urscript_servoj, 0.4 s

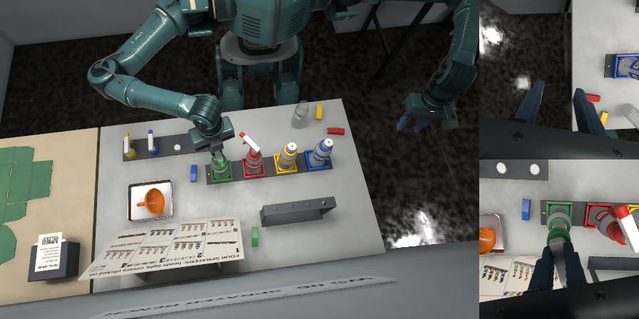R joints 81 50 -74 111 -91 101 -135, 426 -209 258, 0 0 -100, -26 97 0, 15. L joints 105 76 -103 109 -88 83 18, 434 375 254, 14 -4 -99, -26 -97 0, 40. Torso joints 440. Base. Camera 749 -167 1021, -34 3 -94, 13 99 -1
servoj([1.4220, 0.8736, -1.2842, 1.9390, -1.5961, 1.7663, -2.3550]) # right
rq_move(221) # right
servoj([1.8325, 1.3273, -1.7907, 1.8967, -1.5433, 1.4488, 0.3068]) # left
rq_move(162) # left
set_torso([0.440])
set_base([0.000, 0.000, 0.0000])

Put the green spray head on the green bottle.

servoj([1.4081, 0.8722, -1.2918, 1.9400, -1.6108, 1.7528, -2.3546]) # right
rq_move(235) # right
set_base([0.000, 0.000, -0.0001])
